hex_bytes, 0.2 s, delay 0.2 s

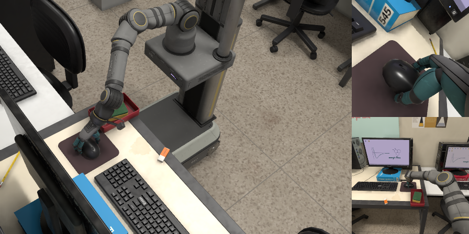R -172 1202 809, 0 100 0, -80 0 -60, 58, tips 13 7 105, 18 77 106, 4 78 105. Camera 1218, 9 77 63, 99 -12 0

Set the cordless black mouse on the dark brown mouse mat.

7C77646058008008002EF8007BD80080183C7FF80083F800
